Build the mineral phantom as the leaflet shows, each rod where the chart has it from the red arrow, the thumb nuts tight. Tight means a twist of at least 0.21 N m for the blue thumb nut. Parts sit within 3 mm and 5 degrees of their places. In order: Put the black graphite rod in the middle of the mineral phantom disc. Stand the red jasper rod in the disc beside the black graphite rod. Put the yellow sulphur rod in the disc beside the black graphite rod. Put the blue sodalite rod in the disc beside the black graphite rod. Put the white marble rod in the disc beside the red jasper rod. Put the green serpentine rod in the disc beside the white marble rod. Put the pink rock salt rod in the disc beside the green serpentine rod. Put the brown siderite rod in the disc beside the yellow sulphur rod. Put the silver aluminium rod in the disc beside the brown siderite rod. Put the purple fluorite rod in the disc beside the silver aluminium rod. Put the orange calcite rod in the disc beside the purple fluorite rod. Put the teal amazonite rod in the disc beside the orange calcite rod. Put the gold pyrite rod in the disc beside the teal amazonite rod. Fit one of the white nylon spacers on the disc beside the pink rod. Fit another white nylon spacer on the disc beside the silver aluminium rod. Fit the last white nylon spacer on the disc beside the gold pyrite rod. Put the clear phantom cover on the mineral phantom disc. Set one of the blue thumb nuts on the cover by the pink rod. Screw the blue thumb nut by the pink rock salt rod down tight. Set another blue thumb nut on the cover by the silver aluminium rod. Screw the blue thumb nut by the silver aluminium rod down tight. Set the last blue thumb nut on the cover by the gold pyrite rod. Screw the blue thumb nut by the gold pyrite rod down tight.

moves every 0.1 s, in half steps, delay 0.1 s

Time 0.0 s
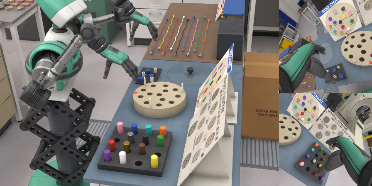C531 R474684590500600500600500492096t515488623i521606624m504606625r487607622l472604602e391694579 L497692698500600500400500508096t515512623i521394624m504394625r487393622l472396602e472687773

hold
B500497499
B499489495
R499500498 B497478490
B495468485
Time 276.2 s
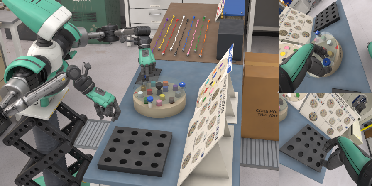C531 R460713564500600500598500480031t515524624i523570625m506570625r490540566l478539559e361695542 L497734678500600501477499597033t515477625i524429626m506430625r490458561l478460556e452712767

L500498498500380498500r500500502l500500502
L500498498500380498500i500501500r500500502l500500502
L500498498500378498500
L501498498500378498500r500501501e552498432
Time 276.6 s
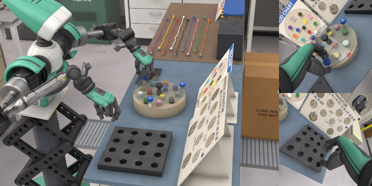C531 R460713564500600500598500480031t515524624i523570625m506570625r490540566l478539559e361695542 L496734678499600500413499549033t515477625i524429626m506430625r490458564l479461559e451710769

L501498498501380498500t500496500i500505500m501503500r500501502
L500498498502390500500t500494500i500507500m501505500r500501501e554474415
L498498499502402501500t499494500i500507500m500505500e545438428
L500496500504438499500t499494500m500501500e524396463
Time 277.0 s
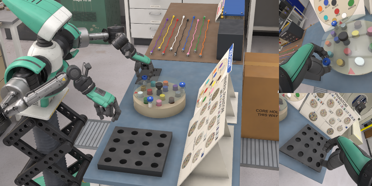C531 R460713564500600500598500480031t515524624i523570625m506570625r490540566l478539559e361695542 L496734677499600498404499473025t516473625i524434626m507432626r490459566l479461560e461709755

L500498502504514499500t500496499i499504499m500503499l500500499e490404527
L499498504502582500500t502491497i498506498m500505498r500500497l500500497
L497500505500616502500t502488496i498507497m500506497l501500497
L499498502498624500500i499506498r500500497
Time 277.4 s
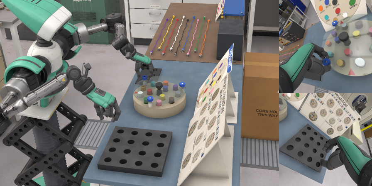C531 R460713564500600500598500480031t515524624i523570625m506570625r490540566l478539559e361695542 L497734677500600501401500489021t516471624i524436626m507434625r490459564l478461558e461694757

L499498502498624500500t499486496i499510497m499508498r500500497l501499498
L498498500498622499500t499482495i499512497m499509498l500500498
L500498500498618499500t499481494m500510497r500500497l500500498
L500498502498614499500t500482494r500500497l500500498e488508511
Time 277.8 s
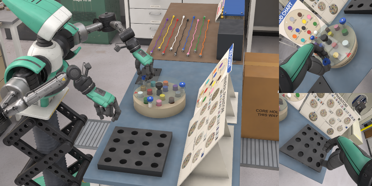C531 R460713564500600500598500480031t515524624i523570625m506570625r490540566l478539559e361695542 L496734678499600501425499566019t515470624i524437626m506435625r490460561l479460555e450697772

L500498502498614500500t501483495i498509497m500508497l500499498
L502496500498616500500t501486496i498508498m500507498r500499497l500499498
L502496500498620500500t501487497i498507498m500506498l500499498
L502496500498622499500t500488497
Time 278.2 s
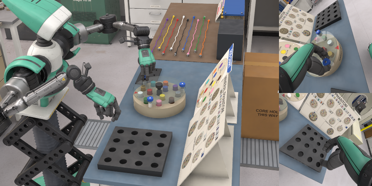C531 R460713564500600500598500480031t515524624i523570625m506570625r490540566l478539559e361695542 L496734678500600501493499600020t515471624i524437626m506435625r491459558l479459553e451699771

L500498500498624500500t499489497i499507498m500505498r499499499l500499499e555504419
L500498498498616500500t499492498i499505499m500503499
L500498498500576500500t500497500i500502500m500501500r500499500e535490438
L499498496500524500500t501500500i500499500m500499500r501501501l500501501
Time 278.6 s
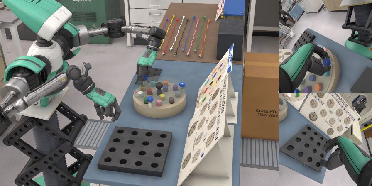C531 R460713564500600500598500480031t515524624i523570625m506570625r490540566l478539559e361695542 L497734678500600500567500575021t516472625i524437626m507435625r490458557l478458551e461701757

L500498498500460500500t499500500i500498500m500498500
L500500500500412500500t499501500i500498500m500497500
L499500502500384500500t499501499i500497500m500497500e448492584
L498500500500380500500t501504499i499493499m500495500r500500501l501500501
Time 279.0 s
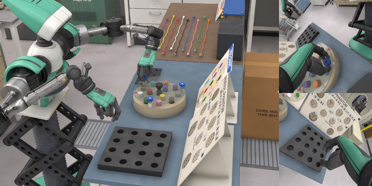C531 R460713564500600500598500480031t515524624i523570625m506570625r490540566l478539559e361695542 L497734678500600501539499592026t515474625i524435626m507432626r491459558l478459552e459701760

L498498500498382499500t500504499m500497500r500501503l501501504
L500498500498388499500t500502500i500496500m500499500r499501506l500501503
L500498500500390498500e473476527
L500500498500390500500i500501500l500500502
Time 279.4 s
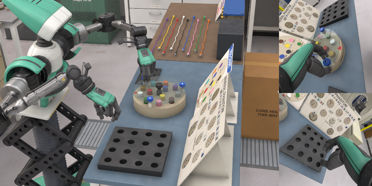C531 R460713564500600500598500480031t515524624i523570625m506570625r490540566l478539559e361695542 L497734678499600501461499592034t515477624i524428626m507429625r491460562l478460555e450698773

L500498498500386498500r500500502
L498500499500382498500r500500502
L502498500501380498500l500500502
L502498500502378500500t500499500i500501500m500501500l500501503e559480420
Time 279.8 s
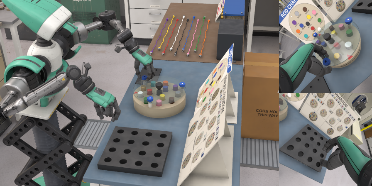C531 R460713564500600500598500480031t515524624i523570625m506570625r490540566l478539559e361695542 L496734678499600499407499538032t515477625i524430625m507430625r490460565l479460557e451694771

L502498500502378500500t500494500i500505500m500505500r500499501
L502496500504378499500m500505500e555460395
L500498500504408499500t499495500i500505500m500505500e537458413
L500496500504452499500t499499500i500501500m500501500
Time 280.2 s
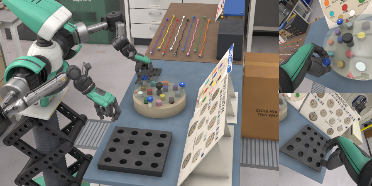C531 R460713564500600500598500480031t515524624i523570625m506570625r490540566l478539559e361695542 L497734678499600499409498458024t515473625i524434626m507433626r490460566l478461560e462690755

Lt501489497i499505499m499505498r500500499l501499498
L499498502502498500500t503480493i499509497m499510495r500500497
Lt503477492i498511496m499512495l501500497
Lt503480493m500510496r500500497l501500497
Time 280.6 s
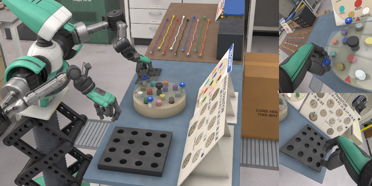C531 R460713564500600500598500480031t515524624i523570625m506570625r490540566l478539559e361695542 L497734677500600500415500447020t515470624i524435625m506435625r490459564l479460558e464687749

L500498502500510500500t502480493i498511497m500511496r500500497
L500498502500550500500r500500497l501500498
L500498502500592500500t502479493r500500497l500500498e461504579
L498498500500616500500
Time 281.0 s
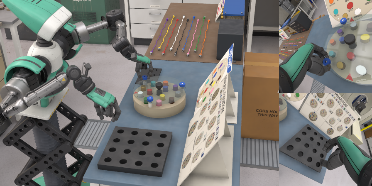C531 R460713564500600500598500480031t515524624i523570625m506570625r490540566l478539559e361695542 L497734678499600500406499466020t516470624i523436625m506436625r490460561l480461555e462687752

L498498500500622500500t501480494m500509497r500500497l500500498
L500498500498620500500t500481494i499510497l500499498
L500498498498618500500t500483494m500508497r500499498e451516561
L500498498498612500500t499484495i499509497l500499499
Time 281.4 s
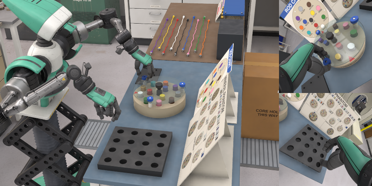C531 R460713564500600500598500480031t515524624i523570625m506570625r490540566l478539559e361695542 L497734678499600501411499546020t517470624i524436625m506436625r491460558l479460553e452691769

L498498499498608500500m500507497r499499499l500499499
L500500498498608500500t500484495i499508498r499499499
L500498498498610500500l500499499
L500498498498614500500r500499499
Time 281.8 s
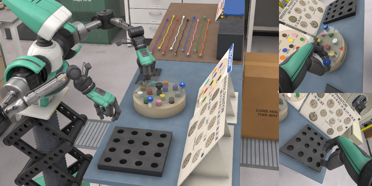C531 R460713564500600500598500480031t515524624i523570625m506570625r490540566l478539559e361695542 L497734678500600502466498594020t515471624i524436625m506436625r490459557l478459552e449693773

L500498498498618500500i498507498r500499499
L500498498498620500500e555508428
L498498499500622500500
L498498499500598500500t500492498i500504499m500503499
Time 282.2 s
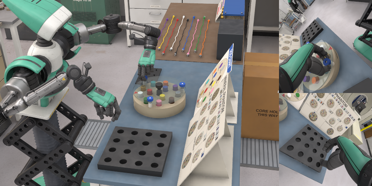C531 R460713564500600500598500480031t515524624i523570625m506570625r490540566l478539559e361695542 L497734678500600500544500590020t516471624i523436625m506436625r490458556l478458551e457697764

L498498499502552500500t499500500i501500500m500499500
L498498499502490500500t499501500i501499500
L496498501502432500500t499501500i500498500m500498500e471492552
L497500503502396501500t499501499i500497500m500497500
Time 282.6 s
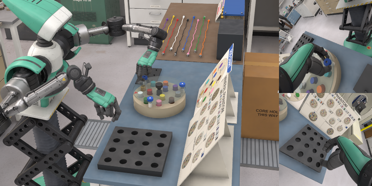C531 R460713564500600500598500480031t515524624i523570625m506570625r490540566l478539559e361695542 L497734678501600500563500578024t516474625i525435625m506435625r490458556l478458551e462697755

L499500502500382500500t500501499i500497500m500496500
L500500500500380500500t500502500i500496500
L500500500500384500500m500498500r500501502l500501501e453478554
L498500500500388500500m500499500
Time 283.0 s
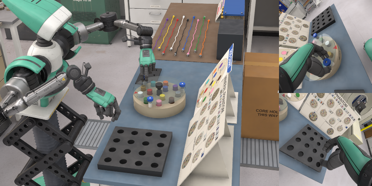C531 R460713564500600500598500480031t515524624i523570625m506570625r490540566l478539559e361695542 L497734678500600501488499599029t515476624i524431625m506431625r490458556l478458551e452696770

L498500500500392498500t500501500m500499500r500502506l501502505
L500498498500394498500r500500504l500501504
L500498500501390498500i499499500r500501503l500501503
L500498500501386498500r500500502l500500502
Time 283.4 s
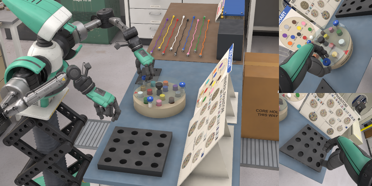C531 R460713564500600500598500480031t515524624i523570625m506570625r490540566l478539559e361695542 L496734678499600500425499566032t515477624i524430625m506430625r490459561l478460555e448692774

L502498500501382498500r500500502e549474437
L502500500502380500500t500498500i500502500m500501500r500500504l501500504
L502498500502378500500t500495500i500505500m500504500e559470400
L500500500504388499500e549472404
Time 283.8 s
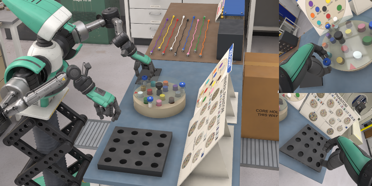C531 R460713564500600500598500480031t515524624i523570625m506570625r490540566l478539559e361695542 L497734678499600499400498491031t515476624i523430625m506431625r490460565l478461558e456688763

L500498500503462497500t500496500i500505500m500504500e514470464
L499498502504548499500t500496500i500501500m500502500
L497498505502606500500t500499500m501500500
L497498505500620500500t501491498i499505499m500504499r500500499l500500499
